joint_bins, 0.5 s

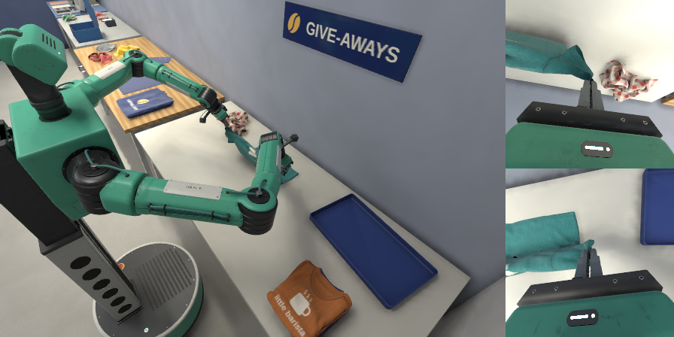R joints 82 46 -93 91 -116 64 -128, 723 -277 177, 43 0 -90, 0 -100 0, 4. L joints 94 33 -110 94 66 -61 -109, 708 165 182, 44 1 -90, -2 100 1, 2. Torso joints 708. Base. Camera 112 -840 950, 44 58 -69, 79 -61 0

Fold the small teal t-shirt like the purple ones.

110 142 120 159 106 123 152 14 111 137 119 157 98 127 160 0 128 128 128 128
